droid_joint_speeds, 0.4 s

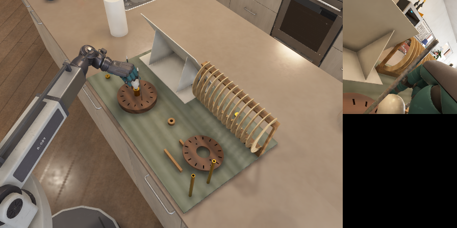R joints -39 92 143 -61 -83 84, 680 278 1060, 30 -28 -91, 68 -61 41, 12, tips -1 23 122, 30 64 123, 7 36 82, -8 31 76, -18 33 67. Torso joints 680. Base. Camera 335 -505 1918, 35 49 -80, 82 -58 0

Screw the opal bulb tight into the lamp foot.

[0.00, 0.00, 0.000, 0.00, 0.00, 0.00, 0.97, 0.019, -0.004, 0.000, -0.016, 0.006, 0.002, 0.000, 0.000, 0.000, 0.000, 0.000, 0.000, 0.000, 0.000, 0.000, 0.000, 0.000, 0.000, 0.000]
